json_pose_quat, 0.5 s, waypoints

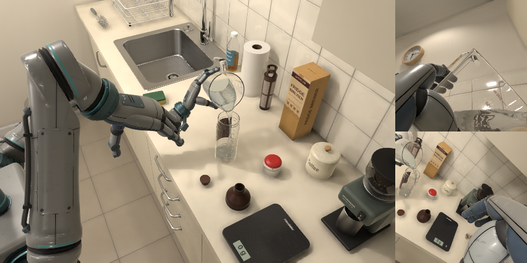R 370 -226 480, 0 0 -100, 98 -20 0, 93, tips 15 -10 122, 21 103 119, 4 105 123, -13 105 119, -28 101 98. L 779 50 253, 93 -37 -3, -18 -38 -91, 93, tips 14 13 120, 21 -113 112, 4 -111 119, -12 -111 116, -28 -105 96. Camera 216 -614 916, 41 58 -71, 81 -58 0
{"right": {"position": [0.370, -0.226, 0.480], "rotation": [0.001, 0.774, 0.634, 0.000], "gripper": 0.093, "thumb": [0.015, -0.010, 0.122], "index": [0.021, 0.103, 0.119], "middle": [0.004, 0.105, 0.123], "ring": [-0.013, 0.105, 0.119], "little": [-0.028, 0.101, 0.098]}, "left": {"position": [0.779, 0.050, 0.253], "rotation": [0.259, -0.521, 0.491, -0.648], "gripper": 0.093, "thumb": [0.014, 0.013, 0.120], "index": [0.021, -0.113, 0.112], "middle": [0.004, -0.111, 0.119], "ring": [-0.012, -0.111, 0.116], "little": [-0.028, -0.105, 0.096]}}

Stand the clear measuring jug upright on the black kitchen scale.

{"right": {"position": [0.369, -0.226, 0.481], "rotation": [0.001, 0.774, 0.634, 0.001]}, "left": {"position": [0.777, 0.048, 0.259], "rotation": [0.273, -0.511, 0.501, -0.643], "thumb": [0.015, -0.017, 0.123], "index": [0.021, -0.108, 0.114], "middle": [0.005, -0.102, 0.121], "ring": [-0.012, -0.108, 0.117], "little": [-0.028, -0.105, 0.097]}}
